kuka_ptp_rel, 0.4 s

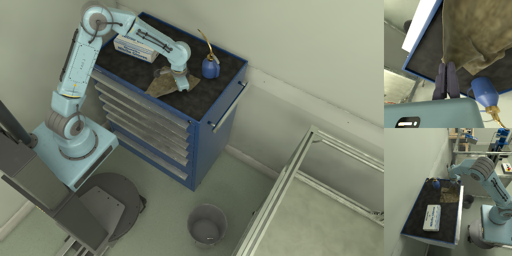R joints -1 35 -41 106 14 60 -33, 489 -231 1047, 0 1 -100, 61 79 0, 2. Torso joints 593. Base. Camera -229 -741 2095, 46 27 -85, 55 -84 2

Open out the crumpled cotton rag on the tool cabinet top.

PTP_REL {A1 5.87, A2 4.26, A3 2.28, A4 1.58, A5 6.29, A6 -6.13, A7 -1.73}
GRIP(0.2)
